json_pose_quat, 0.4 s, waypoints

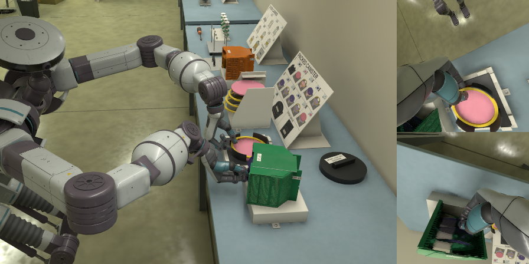R 869 -246 100, 96 -27 -6, 0 20 -98, 0, tips 22 50 153, 26 65 154, 9 54 87. L 847 -20 71, 71 -1 -71, 69 22 69, 3, tips 21 -41 153, 24 -75 155, 9 -54 89. Base. Camera 625 -1220 933, 7 83 -55, 100 -8 0
{"right": {"position": [0.869, -0.246, 0.100], "rotation": [0.464, -0.381, 0.620, -0.505], "gripper": 0.000, "thumb": [0.022, 0.050, 0.153], "index": [0.026, 0.065, 0.154], "middle": [0.009, 0.054, 0.087]}, "left": {"position": [0.847, -0.020, 0.071], "rotation": [0.303, 0.579, 0.720, 0.235], "gripper": 0.003, "thumb": [0.021, -0.041, 0.153], "index": [0.024, -0.075, 0.155], "middle": [0.009, -0.054, 0.089]}, "base": [0.000, 0.000, 0.000]}

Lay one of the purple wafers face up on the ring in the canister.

{"right": {"position": [0.835, -0.237, 0.101], "thumb": [0.024, 0.062, 0.148], "index": [0.028, 0.051, 0.149], "middle": [0.009, 0.054, 0.081]}, "left": {"position": [0.807, -0.004, 0.088], "rotation": [0.339, 0.566, 0.703, 0.264], "middle": [0.009, -0.054, 0.093]}}
